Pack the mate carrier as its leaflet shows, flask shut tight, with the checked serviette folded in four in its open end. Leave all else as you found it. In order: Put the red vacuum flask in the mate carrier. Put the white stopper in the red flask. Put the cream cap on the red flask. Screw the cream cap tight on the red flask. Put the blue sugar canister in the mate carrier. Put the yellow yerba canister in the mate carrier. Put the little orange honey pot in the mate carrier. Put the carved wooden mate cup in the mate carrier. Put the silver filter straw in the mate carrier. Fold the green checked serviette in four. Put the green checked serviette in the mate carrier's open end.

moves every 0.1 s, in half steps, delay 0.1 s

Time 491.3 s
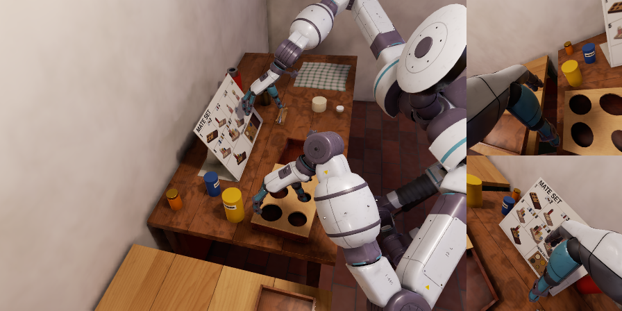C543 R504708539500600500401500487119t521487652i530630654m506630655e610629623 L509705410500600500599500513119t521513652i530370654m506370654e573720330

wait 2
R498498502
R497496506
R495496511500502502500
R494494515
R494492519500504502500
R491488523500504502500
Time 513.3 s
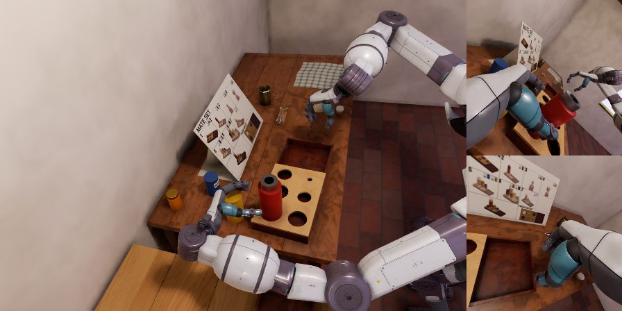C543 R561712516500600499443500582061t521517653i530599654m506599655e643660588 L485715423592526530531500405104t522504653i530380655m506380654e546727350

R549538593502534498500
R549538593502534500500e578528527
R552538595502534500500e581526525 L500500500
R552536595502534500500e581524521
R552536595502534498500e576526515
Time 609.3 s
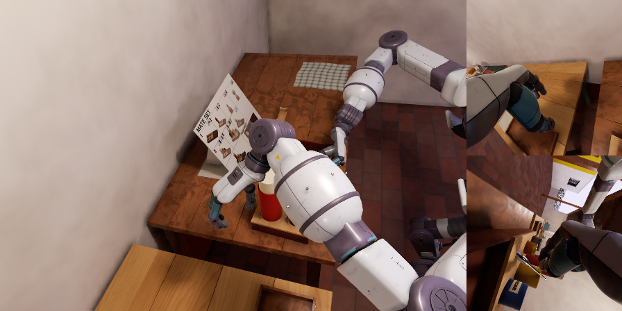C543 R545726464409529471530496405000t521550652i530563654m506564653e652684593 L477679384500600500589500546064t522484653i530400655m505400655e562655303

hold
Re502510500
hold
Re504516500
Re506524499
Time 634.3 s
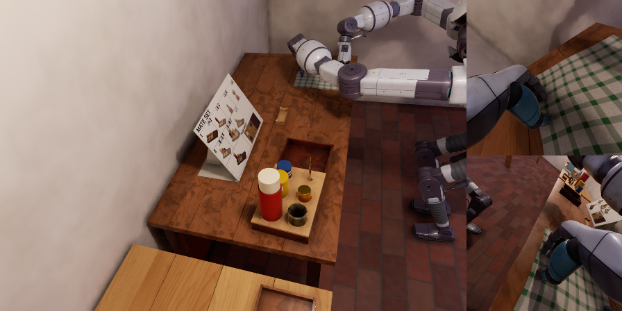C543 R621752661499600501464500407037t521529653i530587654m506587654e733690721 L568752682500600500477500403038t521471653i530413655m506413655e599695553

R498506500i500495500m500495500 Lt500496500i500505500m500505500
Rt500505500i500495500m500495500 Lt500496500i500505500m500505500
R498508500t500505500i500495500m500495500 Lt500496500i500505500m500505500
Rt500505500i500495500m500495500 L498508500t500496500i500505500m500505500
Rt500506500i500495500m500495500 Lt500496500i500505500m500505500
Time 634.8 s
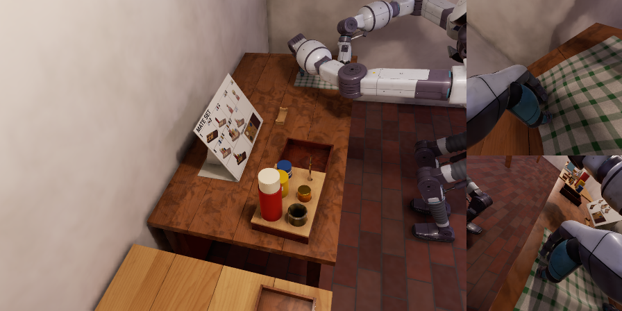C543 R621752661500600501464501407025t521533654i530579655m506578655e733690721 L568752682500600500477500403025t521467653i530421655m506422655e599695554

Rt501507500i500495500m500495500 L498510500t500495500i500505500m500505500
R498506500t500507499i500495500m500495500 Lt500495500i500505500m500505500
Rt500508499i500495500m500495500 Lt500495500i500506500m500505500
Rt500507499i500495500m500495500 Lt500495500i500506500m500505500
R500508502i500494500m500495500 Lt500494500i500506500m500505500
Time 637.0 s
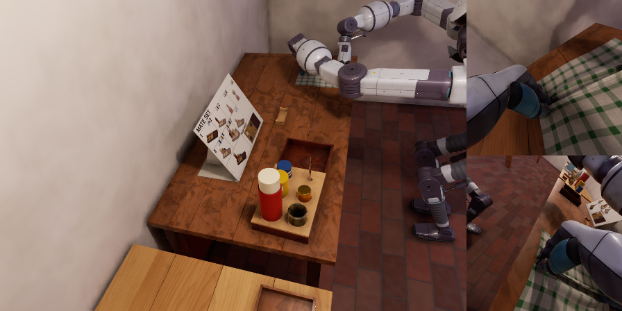C543 R621752661500600501464500407000t521547654i531563655m506561655e733690721 L568752682500600500477500403000t521451654i531437655m506442653e599695554

R496452502 L500452500
R500444502 L502444498
R500448500 L502448498
R500460500 L500460500t505468486e498474500
R500480500 L500480502
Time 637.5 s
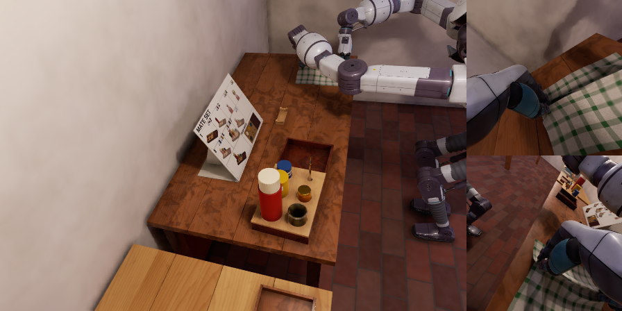C543 R621740662499600500464500407000t521547654i531563655m506561655e733688721 L568740682500600500477500403000t520451654i531437655m506442653e598690553

hold
hold
hold
hold
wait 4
R500480502 L498480500
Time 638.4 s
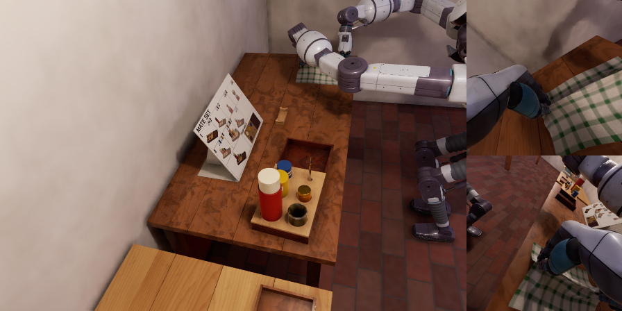C543 R621738662500600500464500407000t521547654i531563655m506561655e733687721 L568739682500600500477500403000t520451654i531437655m506442653e598688553

R502460502 L498460502
R502442504e498480500 L500440504
R502436504e496478500 L504436504
R500442504 L502440504e502456504
R500456504 L502458502e502462502
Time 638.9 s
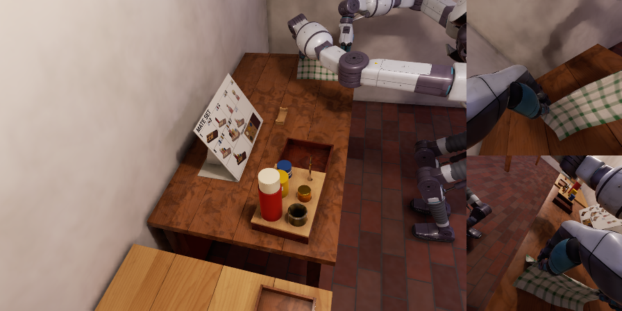C543 R621726663499600500464500407000t521547654i531563655m506561655e733684721 L569726683500600500478500403000t520451654i531437655m506442653e598682554

R500476502 L500476502
L500494500
hold
R498502498 L498500498
R492504481 L492504481
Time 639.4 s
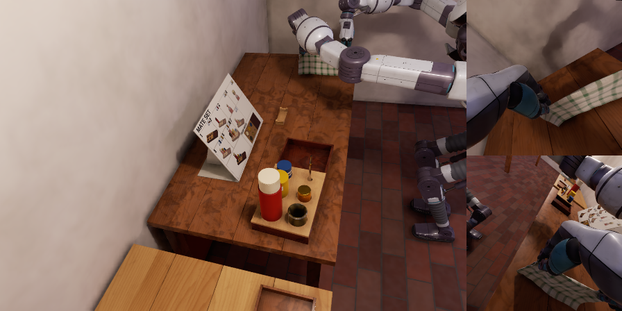C543 R621721663500600500464500407000t521547654i531563655m506561655e732682721 L568722683500600500478500403000t520451654i531438655m506442653e598677554

R485508461 L483508462
R479514442 L475512443
R476518432 L472516431e472510431
R474522431 L471522427e473514427
R474526431 L473526429e476516434
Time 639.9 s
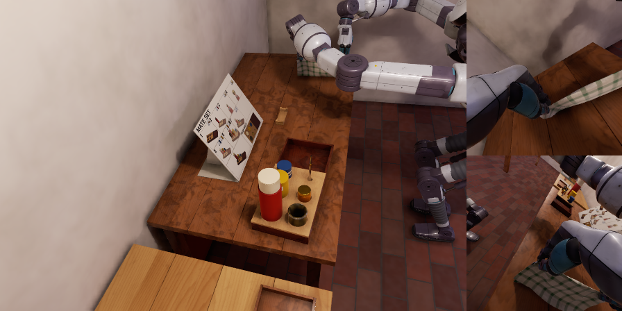C543 R616725650500600501464501407000t521547654i531563655m506561655e725684721 L563724670500600500478500403000t520451654i531438655m506442653e593679543

R472532431 L476532432e480520436
R472536433 L476536434e484522435
R474542437 L474542437e487526443
R475546441 L475546443e490526451
R478548446 L478550448e493528455
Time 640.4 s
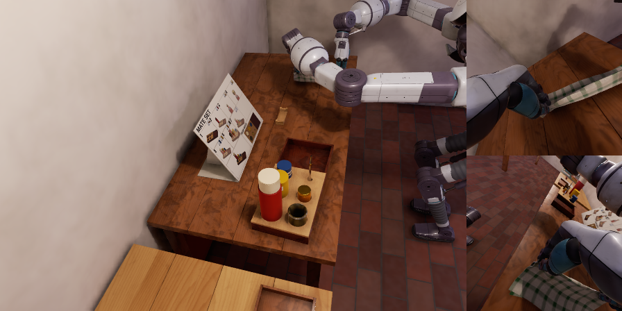C543 R609734633500600501464501407000t521547654i531563655m506561655e711687718 L557734653500600500478500403000t520451654i531438655m506442653e588685525

R482548450 L480550452e495530458
R484550454 L483554456e496530466
R485552457 L485554461e498530468
R488548465 L488550467e499528474
R493538473 L489538473e499520478
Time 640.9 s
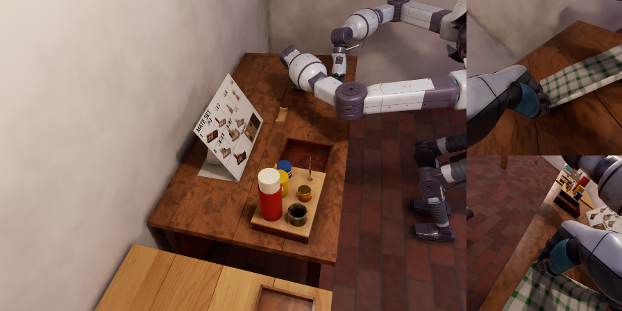C543 R604749619500600501464501407000t521547654i531563655m506561655e699693714 L552749640500600500478500403000t520451654i531438655m506442653e587694513

R496520484 L494522485
Rt504532486i497478490 Lt505469486
Rt503521491i498488495m500499497 Lt504481491i498510495m500499498
R500498502t501499498i499508500m500512499 L500498500t502503498i499491500m500487501
Rt500483500i499520501m500528503 Lt501519500i499479501m500474502
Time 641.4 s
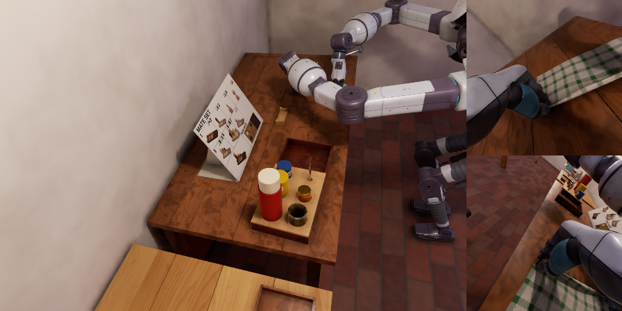C543 R604751617500600500464500407000t521547653i530565655m506564653e697694713 L551752638500600500477500403000t519450652i531435655m506438652e587695512

Rt501480500i499523499m500524501 L500500498t502523501i499477500m500478502
Ri499519499 Li499482499m500485500
Rt500493500i500508499 Lt500507500i500493499m500493500
Rt500499500i500502500 Lt500501500
Ri500499500 Lt500499500
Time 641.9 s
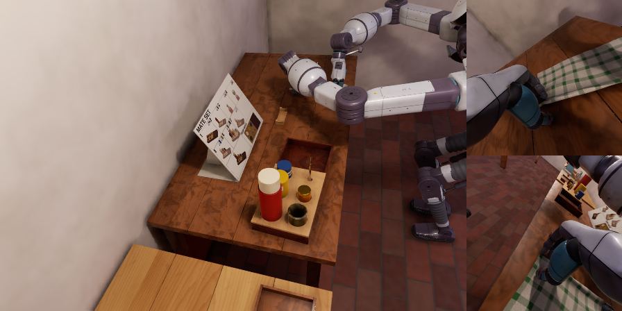C543 R603751618500600500464500407039t522528653i530588654m506588654e697694713 L551752638500600500477500403039t521472653i530412654m506413654e587695511

hold
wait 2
R502482502 L502478500
R503462506500502500500t500497500i500502500m500502500e504480504 L506458499
R505444524500508500500t500494500i500506500m500506500e517470508 L516454500500490500500
R505438544500516500500t500491500i500509500m500509500e538468516 L524466499500478500500
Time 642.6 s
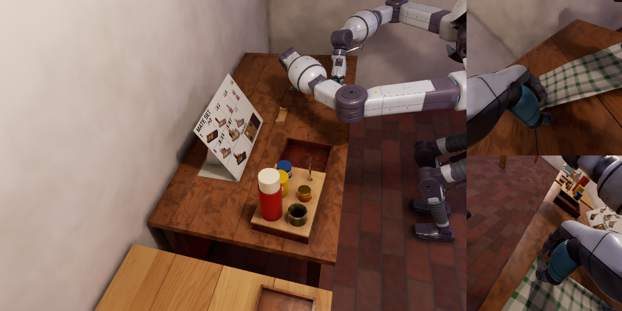C543 R604746619500600500463500407041t522527653i530589654m506589654e698692714 L552746638500600500478500402038t521471653i530412654m506413654e587693511

R508442570500524500500t500489500i500510500m500510500e561472521 L524478499500468500500
R510448585500528498500t500489500i500510500m500510500e573474524 L522486499500464500500
R511454593500530498500e573478520 L522492501502462500500
R509454594500530500500e575480517 L524492501502462500500
R511454593500530500500t500499500e568480512 L526494501500462500500
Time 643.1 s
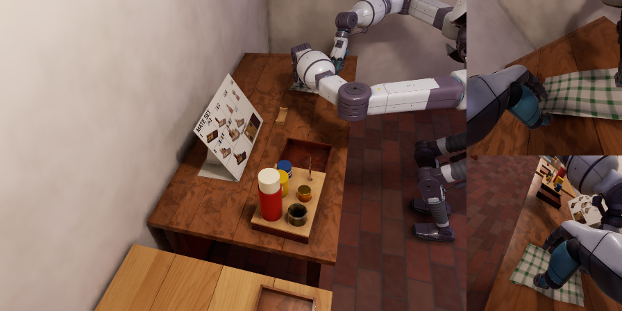C543 R606731639500600500442500418069t521513653i530602654m506603654e713685719 L558742638500600500509500400038t521471653i530412654m506413654e586685503

R513456593500530500500e568482510 L528494501500462500500
R513456593500530500500e561486507 L528496501500462500500
R513458591500528500500e559484505 L529498503500462500500
R510460587500528500500 L529498503500462500500
R509464579502526500500 L528496501500460500500
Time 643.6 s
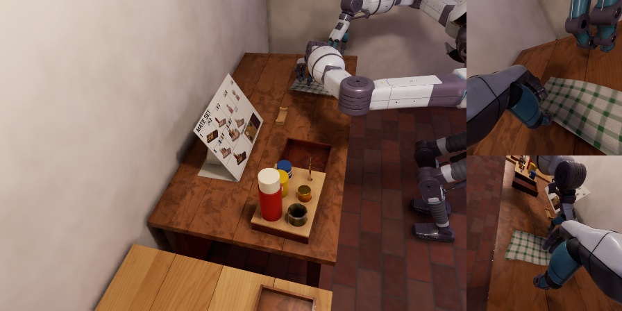C543 R609719663500600499423499437070t521513653i530603654m506603654e731681721 L566740638500600500543500410038t521471653i530412654m506413654e586677500

R509472561502520498500 L526496501500460500500
R507480539502512500500 L527496503500462500500e501484522
R502488520502506500500 L529496503500462500500e501484526
L530496502498462500500e502486530
L529496503498462500500e502488534
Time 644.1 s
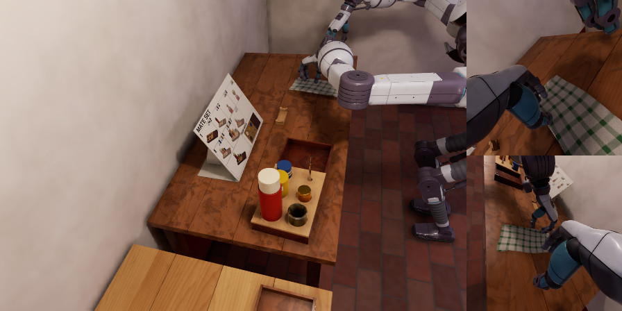C543 R611714675500600500415500448070t521513653i530603654m506603654e739679721 L573739639500600501572501431038t521471653i530412654m506413654e586673504

R500502498500500500500 L528496501498462500500e502488536
Re500496500 L528496501498464502500e504486538
R500500500 L528496501498466502500e504490536
L522496501498472500500e504494530
L516502502498482498500e503496526
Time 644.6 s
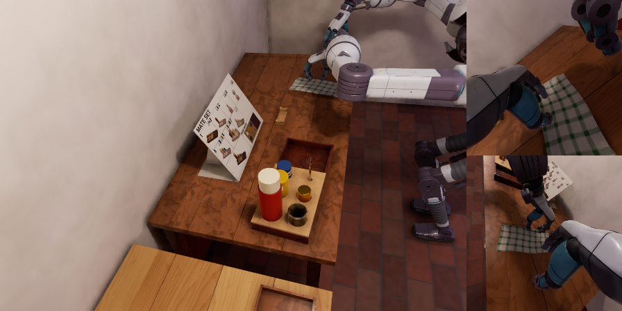C543 R611714675500600500415500448070t521513653i530603654m506603654e739679721 L581738639499600501592501460038t521471653i530412654m506413654e587671514

L508500503498492500500
hold
hold
L500510504500504500500
L503522510500510498500
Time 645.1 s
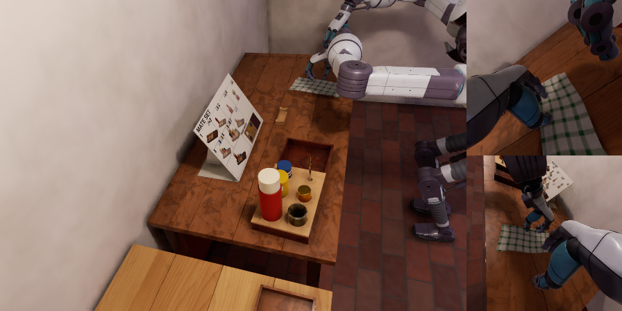C543 R611714675500600500415500448070t521513653i530603654m506603654e739679721 L582739640499600501593501463038t521471653i530412654m506413654e587670516

L506536513500514498500
L508542515500516500500
L506540513500514500500
L503536508502510500500e500516504
L502532504e500514502
